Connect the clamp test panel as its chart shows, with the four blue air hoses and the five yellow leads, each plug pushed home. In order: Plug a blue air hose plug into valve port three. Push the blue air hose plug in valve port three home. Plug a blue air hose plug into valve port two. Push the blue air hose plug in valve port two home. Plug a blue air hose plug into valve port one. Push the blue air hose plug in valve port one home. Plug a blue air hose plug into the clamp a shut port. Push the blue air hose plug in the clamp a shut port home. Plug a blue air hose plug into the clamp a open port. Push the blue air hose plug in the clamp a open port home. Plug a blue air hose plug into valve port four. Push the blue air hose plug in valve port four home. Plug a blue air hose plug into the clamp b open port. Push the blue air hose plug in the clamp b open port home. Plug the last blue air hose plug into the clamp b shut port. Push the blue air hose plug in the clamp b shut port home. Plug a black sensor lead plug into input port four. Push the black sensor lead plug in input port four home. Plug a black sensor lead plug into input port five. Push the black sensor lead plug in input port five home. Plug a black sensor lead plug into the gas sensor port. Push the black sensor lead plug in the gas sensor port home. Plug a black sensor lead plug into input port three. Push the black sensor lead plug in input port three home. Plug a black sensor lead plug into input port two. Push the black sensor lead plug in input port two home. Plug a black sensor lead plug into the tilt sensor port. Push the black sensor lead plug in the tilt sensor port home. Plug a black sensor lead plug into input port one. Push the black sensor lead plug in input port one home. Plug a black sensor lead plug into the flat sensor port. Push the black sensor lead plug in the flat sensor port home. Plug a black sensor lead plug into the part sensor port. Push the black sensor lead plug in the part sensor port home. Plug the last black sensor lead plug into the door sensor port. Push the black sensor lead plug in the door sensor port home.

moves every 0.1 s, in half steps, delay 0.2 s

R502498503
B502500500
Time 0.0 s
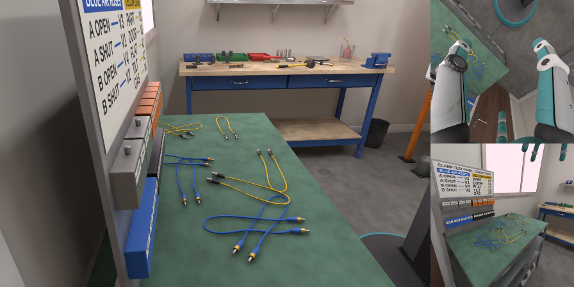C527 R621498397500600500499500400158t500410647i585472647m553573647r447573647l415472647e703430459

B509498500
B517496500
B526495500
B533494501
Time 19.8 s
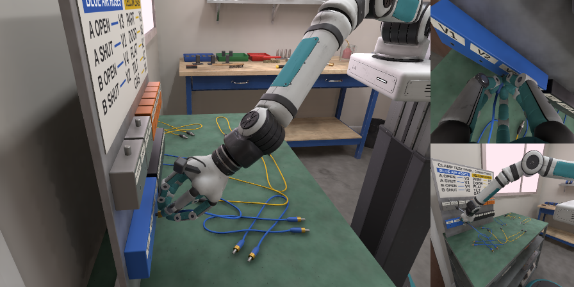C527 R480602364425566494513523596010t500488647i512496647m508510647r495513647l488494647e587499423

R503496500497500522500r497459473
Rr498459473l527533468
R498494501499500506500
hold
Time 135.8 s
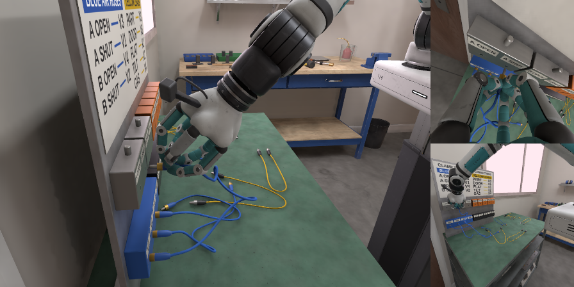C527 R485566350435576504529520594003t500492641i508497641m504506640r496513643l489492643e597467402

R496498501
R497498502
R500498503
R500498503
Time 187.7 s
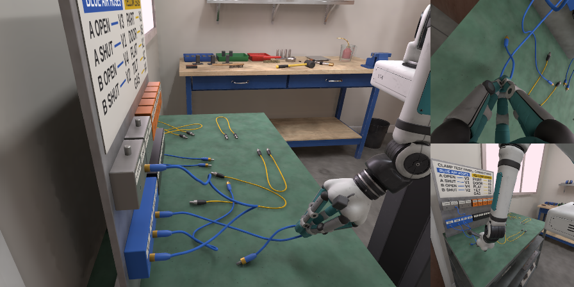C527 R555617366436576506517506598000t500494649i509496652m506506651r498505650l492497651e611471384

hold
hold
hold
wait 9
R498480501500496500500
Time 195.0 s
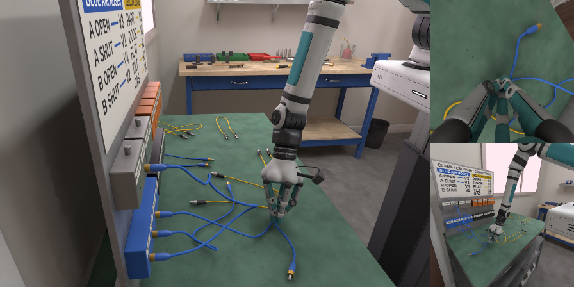C527 R544628388489591459402498521000t500494649i509495652m506506651r497504650l492497651e581474423

R503500500t500529477i455516464m471463463r525465466l544515464
R503508500t500513489i471511479m481477479r515479482l528510480
R501512502t500491496i498502492m498500493r499501494l502501492
R501510502t500475500i521495496m512520497r487517497l483496495
Rt500476500i525494496m515523497r483525498l475494496
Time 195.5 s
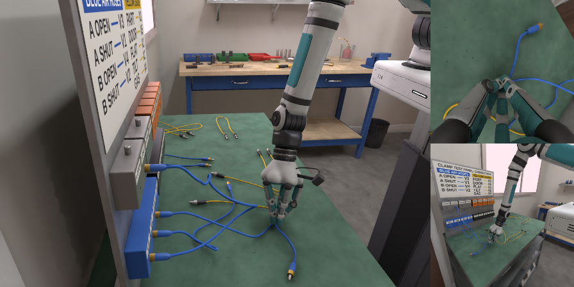C527 R544629388489591459402498521000t500493648i509495652m506506651r497504650l491495652e581475423

R502500503t500482501i528495496m517525497r481527498l471493496
R502498503t500492499i513497498m509512498r488517498l484495499
R502496503t500497500i503499500m502503499r492510498l494498500
R501486502m499498501
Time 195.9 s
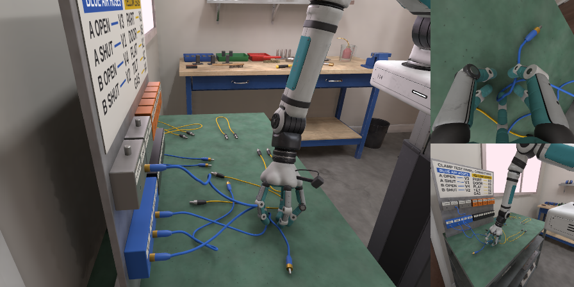C527 R544630388489591459402498521047t500470646i532490646m520528646r482525646l470490645e580476423

R501460502i497501501m498497501r498502501l499500502
R502438499r502497502l501500501
R503436500r503495502
R504446499
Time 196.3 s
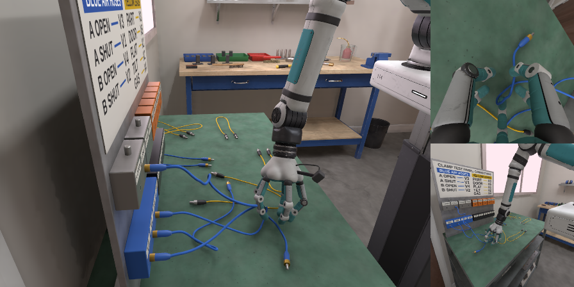C527 R544624388489591459402498521055t500467647i532489647m520528647r477532645l467489646e582473423

R505460493496506498500r502497501l501500500
R509472485490512497500
R517480474485520497500r501499500
R523484464481526495500
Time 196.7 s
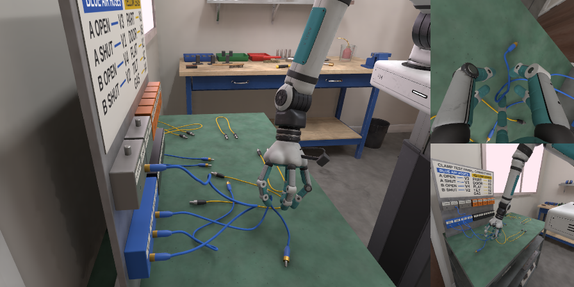C527 R545614386489590458403499524051t500467647i531490647m519527647r480528647l468489647e588464424

R522488460478530494500
R520494461478530494500
R518502465479528496500
R517508469482526496500
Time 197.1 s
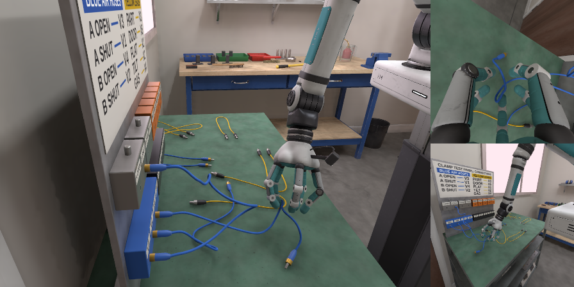C527 R549611378483584448410508543050t500467647i531490647m519527647r480527647l468489647e590462422

R516514472485522497500
R513516475486518498500
R512516480489516499500
R510512484490512497500
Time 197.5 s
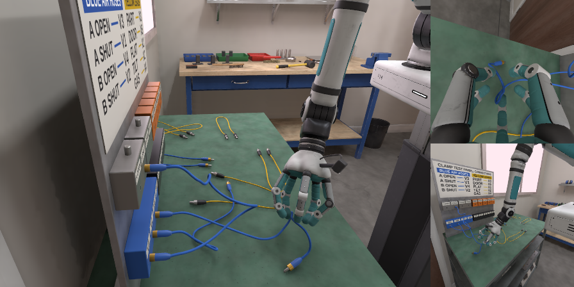C527 R552614370475578442419516557050t500467647i531490647m519527647r480527647l468489647e589465417

R508508491494506499500
hold
hold
hold
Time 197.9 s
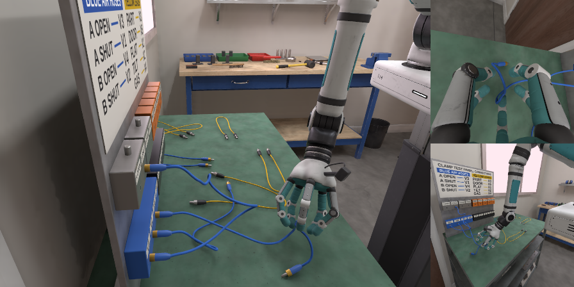C527 R553616367471575440424520562050t500467647i531490647m519527647r480527647l468489647e588469413

hold
hold
hold
hold
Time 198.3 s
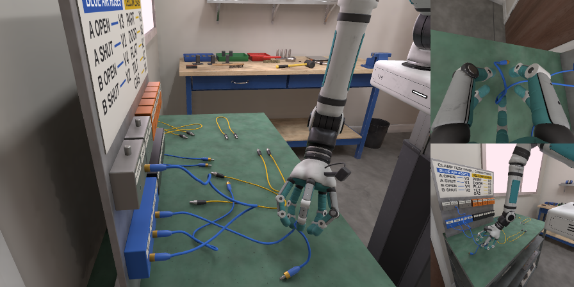C527 R553616367471575440424520562050t500467647i531490647m519527647r480527647l468489647e588469413

hold
hold
hold
hold
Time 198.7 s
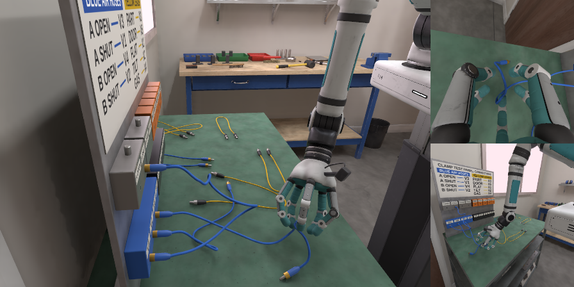C527 R553616367471575440424520562050t500467647i531490647m519527647r480527647l468489647e588469413

hold
hold
hold
R504504505502502499500t500497500i503499500m502502500r499502500l498500500
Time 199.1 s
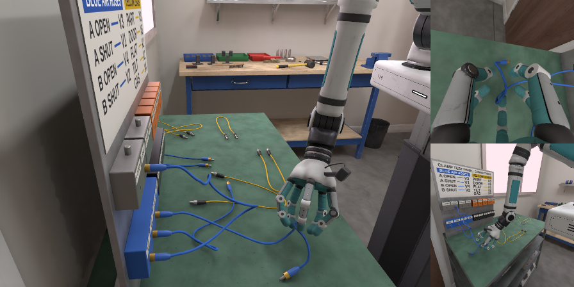C527 R553616367471575440424520562050t500467647i531490647m519527647r480527647l468489647e588469413

R506510508505502496500t500493500i506498500m504505500r497505500l494498500
R506514511509500495500t500490500i509497500m506508500r495507500l491497500
R504514515512500496500t500489500i511496500m507509500r493509500l489497500
R505512519511500494500t500489500i511496500m507510500r493510500l489496500
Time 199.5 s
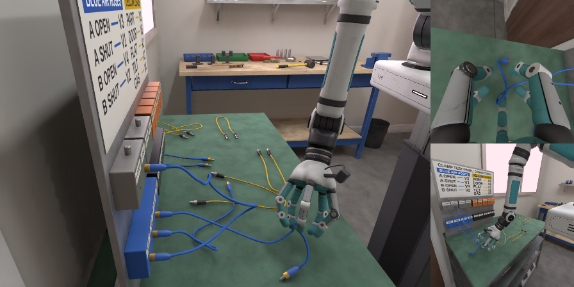C527 R554618368472577442425520563057t500463647i535489647m521529647r479530647l465489647e588470413

R507506522509500495500t500489500i512496500m507510500r492510500l489496500
R506498523508500497500t500490500i510497500m506509500r493509500l490497500
R506490523508500497500l493498500
R507482528
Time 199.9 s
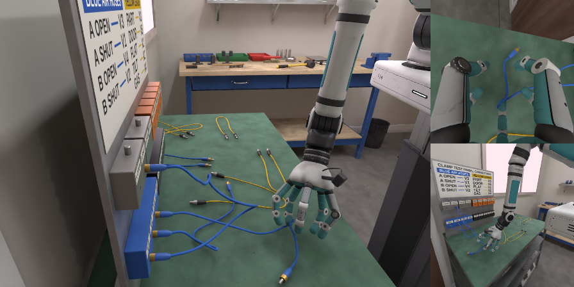C527 R554621372475582448425518564084t500449647i547484647m529540647r471541647l453484647e588470413

R508470529r499501500
R507458532
R505448532
R503450526
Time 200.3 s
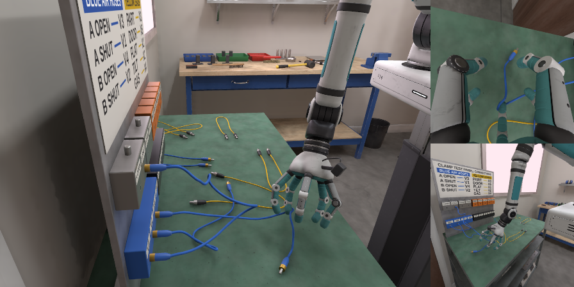C527 R555616378476583450425517564094t500445647i552483647m532545647r468545647l448483647e590465417

R502456519
R501472512
R501488504
R501496502
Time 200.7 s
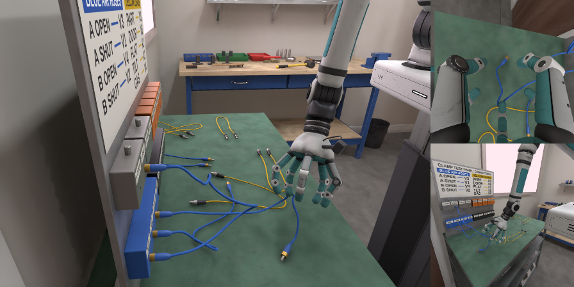C527 R556606383476583450425517564095t500445647i552483647m532545647r468545647l448483647e595456423

hold
hold
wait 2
R496510508
R491522512
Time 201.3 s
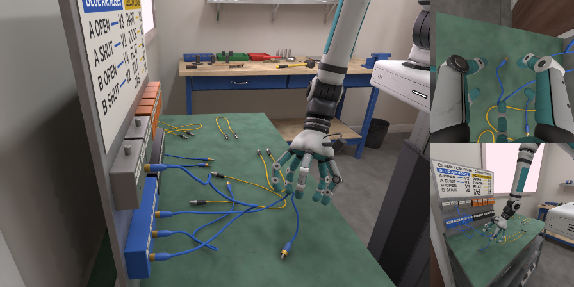C527 R556606383476583450426517565095t500445647i552483647m532545647r468545647l448483647e596455424

R488530514
R490536516
R490542513
R490546510
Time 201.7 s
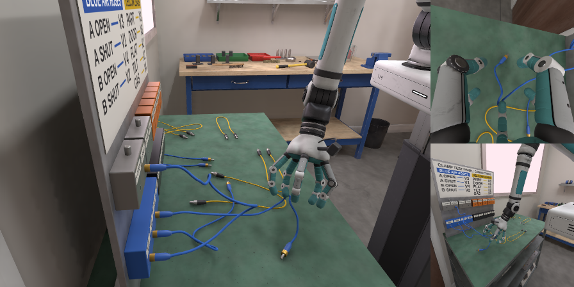C527 R554610385476584450426517564095t500445647i552483647m532545647r468545647l448483647e592459424

R491544507
R493540508
R494536505
R497530502
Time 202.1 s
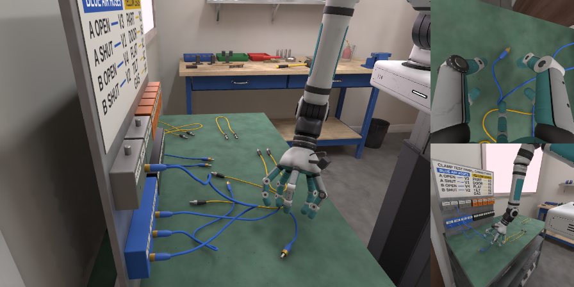C527 R551620387476584450425517564095t500445647i552483647m532545647r468545647l448483647e585468424

R495516497
R490502490
R485498481
R482496476r501502501
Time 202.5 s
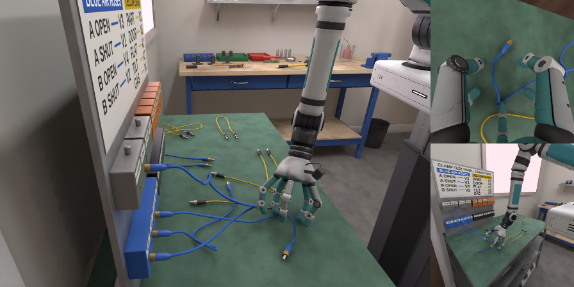C527 R550626387476584451426517565094t500445647i552483647m532545647r468544646l448483647e582473423

R479488476
R477478477496498501500r509502502
R486468485r505500501
R495452494
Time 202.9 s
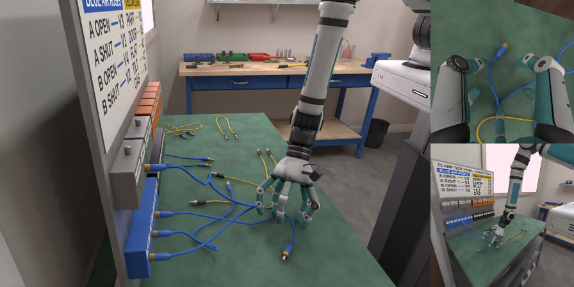C527 R547624384476584452426516565097t500445647i552483647m532545647r463545646l448483647e583472421

R499442498r500499500
R501442502
R501446502
R501456502
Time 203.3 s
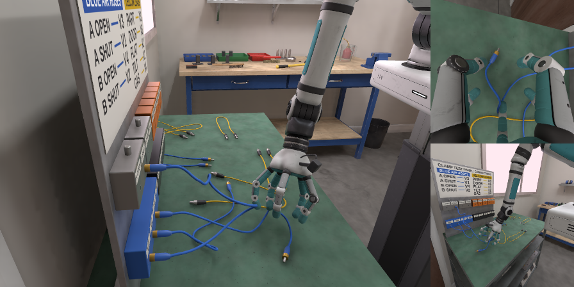C527 R544616381476584451426517565095t500444647i552483647m532545647r468546647l448483647e587466422

R500472500
hold
hold
hold
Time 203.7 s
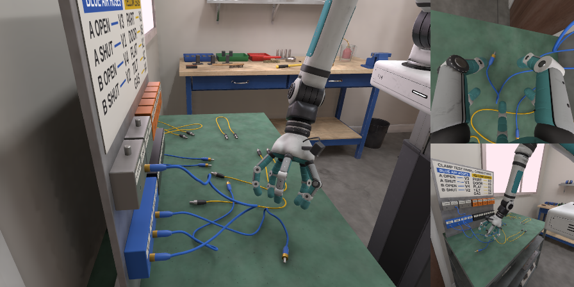C527 R544607381476584451426517565095t500444647i552483647m532545647r468545647l448483647e592459424

hold
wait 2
R515516503492490503500t500504500i497501500m498497500r502497500l503501500
R527534505485478507500t500507500i493502500m496494500r504494500l507502500
R527540505481476508500t500510500i490503500m494492500r506491500l510503500
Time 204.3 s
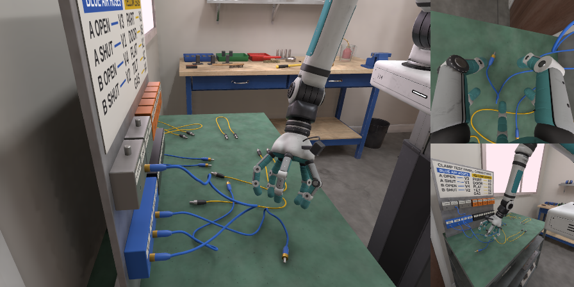C527 R544607381476584451426517565095t500444647i552483647m532545647r468545647l448483647e592459424

R522536503481480508500t500511500i489504500m493491500r507490500l511504500
R515524503488486504500t500512500i489504500m493490500r507490500l511504500
R508508501t500512500i488504500m493490500r507490500l512504500
R503500500498498501500t500504499i496501499m498497499r503496499l504501499
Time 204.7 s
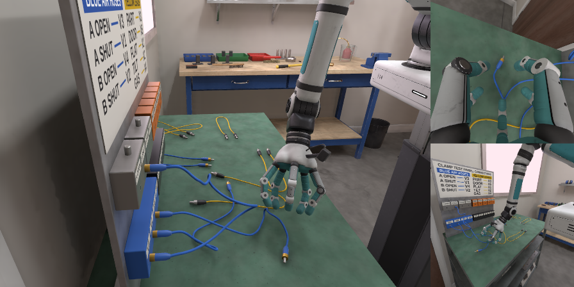C527 R549615381481576438416520550077t500454647i544486647m527538647r473538647l456486647e584468427

Rt500512495i484505494m490486494r511485493l516505494
Rt500503500i498500500m499498500r502498500l502500500
Rt500501500i498501500m499498500r501498500l502501500
Rt500508498i488504496m493490496r507490496l512504496
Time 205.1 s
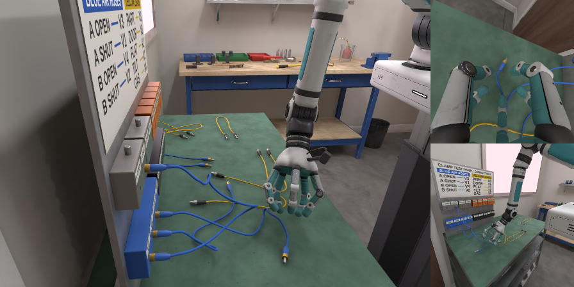C527 R550616381483574435414520547054t500465646i533489645m521529646r480528646l467489645e583470427

Rt500499501i502500501m501501501r499501501l498500501
Rt500504499i495501499m497496499r503496498l504501499
Rt500495502i508497503m504506503r495507503l493498503
R502500499
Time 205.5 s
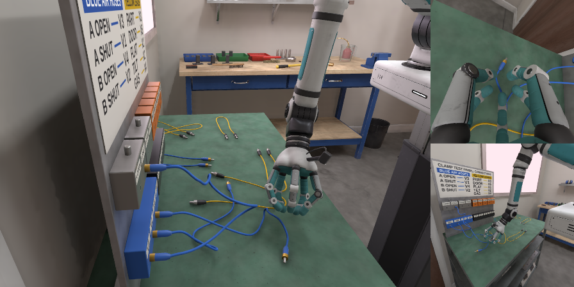C527 R550616381483574435414520547036t500472644i524492643m515521643r486520643l476492643e583470427

R496514475500502500500m503504502
R491526449500504500500l498499501
R488530439500504500500
R488528446500504500500
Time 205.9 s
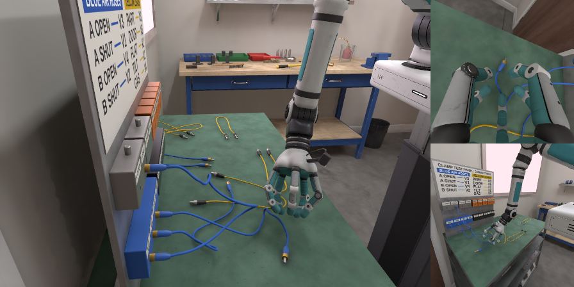C527 R549617379482574435414521547048t500468646i531490646m519526646r481526646l470490646e582471425

R491528459
R493526472498502501500
R496524482
R499520488t500501500m499499500r500499500l501500500
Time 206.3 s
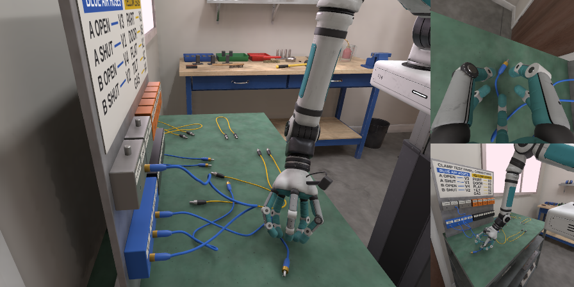C527 R546624366481575436416521549049t500467646i532490646m519526647r481527646l469490646e581479416

R501514494t500504500i496501500m497496500r502496500l505502500
R502510499t500508500i493503500m495493500r504494501l508503500
R502510496t500510500i490504500m493491500r505492501l510503500
R503510495t500511500i490504500m493490500r504492501l511504500
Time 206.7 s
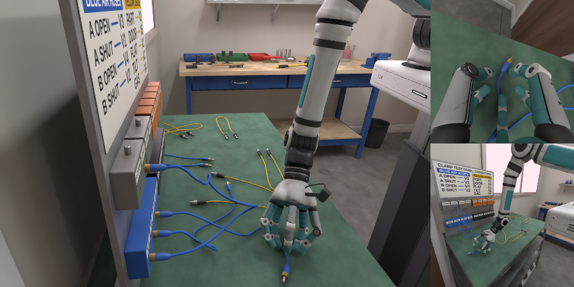C527 R545629364480574436416520550047t500469646i531490646m519526647r483525645l470490646e580483414

R502510493t500511500i489503500m493490500r497501501l512504500
R503510495t500510500i489503500m497495500r495502500l510503500
Rt500504500i495501500m496495499l505502499
Rt500504500i495502500m497496499l504501499
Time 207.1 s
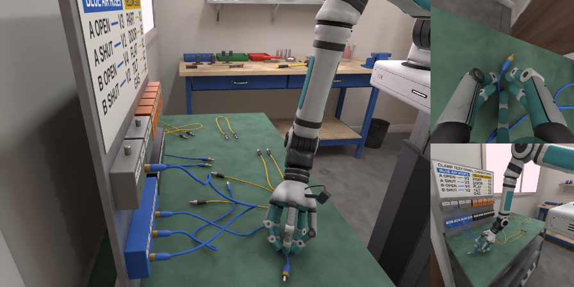C527 R545630364480575437416520551026t500481646i520494647m511516647r488522646l481494647e580484413

Rt500502499i496501498m496495498r498497501l505502498
R502504496t500511494i485505491m491487491r505487495l516505491
R502488493t500501500i498501500m500499500r496499502l501500500
R504468492t500499500i500501500m501500500r496499501l500499500
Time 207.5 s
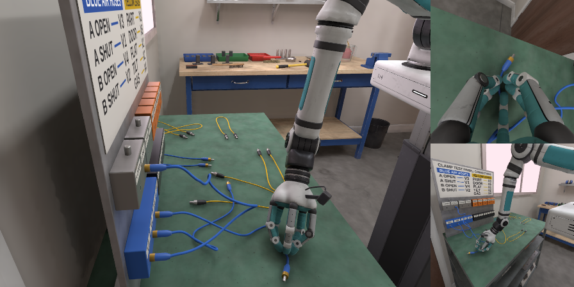C527 R545630364479575437416519551018t500487646i513496647m507510646r488523645l488496646e580484413

R503436498t500508495i487504492m494490493r504492495l513502492
R504416505t500500501i500500501m502501502r499501502l499498502
R504440505499500498500r501499502l498498502
R502478503t500498502r500500504
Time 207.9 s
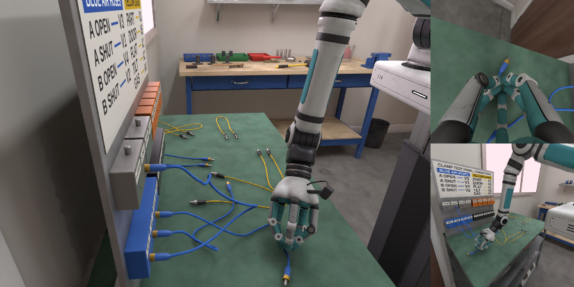C527 R546623362480574436416520550012t500489645i511497645m504508644r486518645l491498645e583478414

Rr504495501
Rt500502499i496501498m500498499r505494499l502500499
Rt500501499i499500499m501500500r505494500l499499500
Rr503496500
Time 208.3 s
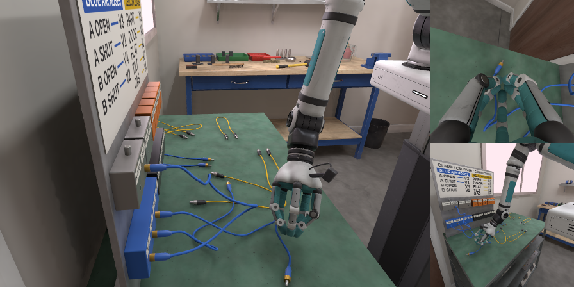C527 R546616363481574436416521550013t500487647i513496647m506510647r488516647l489497647e585472416

R501512504l499499500
R498540504
R498554504
R501552504
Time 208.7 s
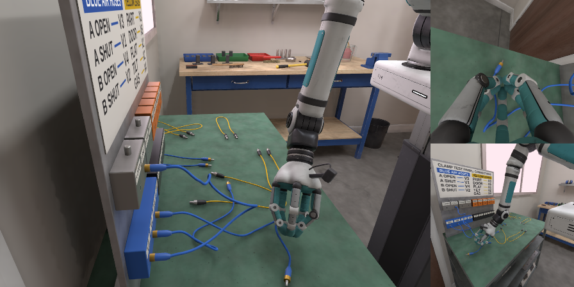C527 R546616363481574436416521550009t500488647i512496647m507510647r492512647l489497646e585473416

R502540503
R504528502
R504516502t500497500i503499500m502503500r498502499l496498500
R502506503t500493500i506498500m504506500r496505499l493497500
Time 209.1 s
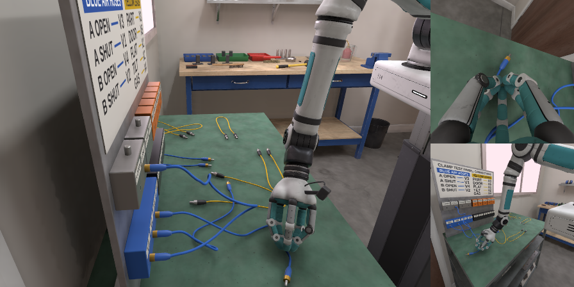C527 R545628364481574436416521550009t500488647i512496647m507510647r492511647l489497646e580483414

Rt500490500i509497500m506508500r494507500l490496501
R501498502t500489500i511496500m507510500r491511501l489496501
Rt500489500i512496500m508510500r488516501l488496500
Rt500489500i511496500m508510500r486520501l486495500
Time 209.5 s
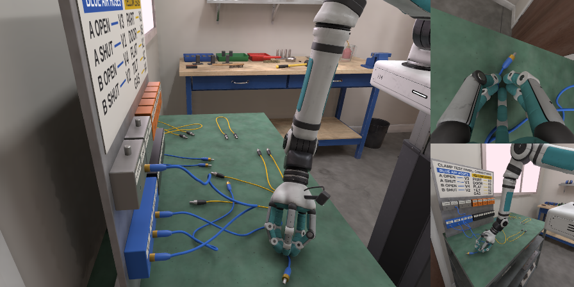C527 R545630364481574436416521550018t500482647i517495646m510514646r491512645l483495646e579485414

Rr485521502l485495501
Rr485520503l486496501
Rm501502500r486519504l487496502
Ri501500500r487515504l487497503
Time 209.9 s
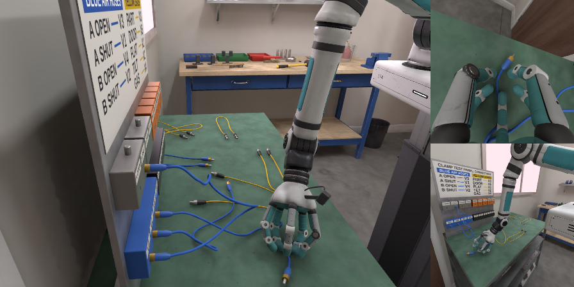C527 R545630363480574436416521550042t500469647i529490646m518525646r486521642l475491644e580484413

R505502506r487514505l487498504
R505494506r487514505l487498504
R505488506r487513505l487498504
R504482505r488510505l490499503
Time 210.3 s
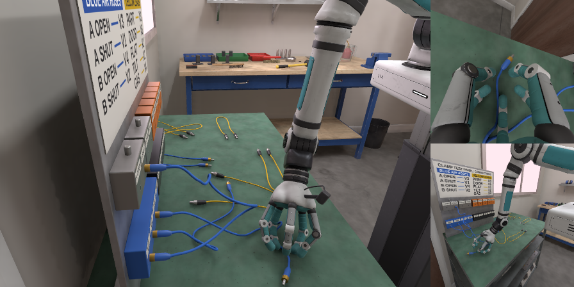C527 R545629363480574436416521550050t500467647i531490646m519527646r482528643l471489644e580484413

R508474524
R518464559r495502502l504501500
R523456578r504494500l508502499
R522454574r509490498l509502498
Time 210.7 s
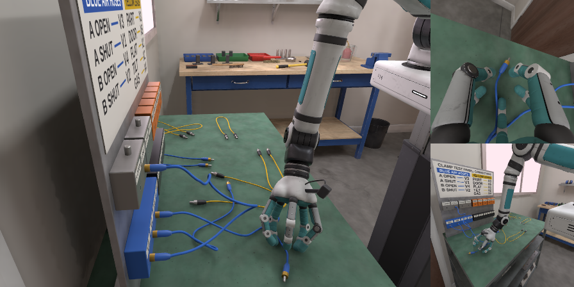C527 R546626365481574436416521550060t500467647i531490646m519527646r471538649l459488648e581480415

R517464550r510490497
R510482523r507493497
R505494506500500500500
Rl501500500
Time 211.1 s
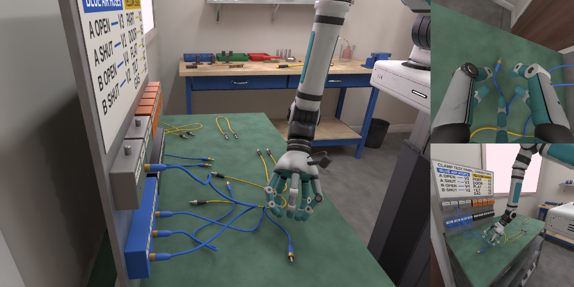C527 R550617380480574436416521550053t500467647i531490646m519527646r477531648l467490647e582471426

Rr501499500
R502498503
hold
hold
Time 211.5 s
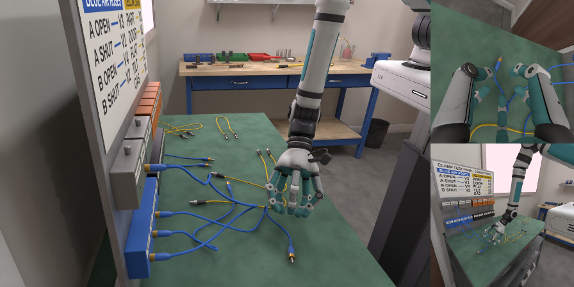C527 R550616380480574436416521550050t500467647i531490646m519527646r480527646l468490646e583470426

hold
hold
hold
hold
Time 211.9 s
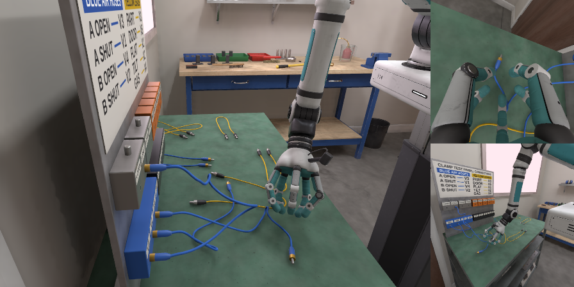C527 R550616381480574436416521550050t500467647i531490646m519527646r481527646l468490646e583470426

hold
R502500496
R501512472500494500500
R498524448500488500500
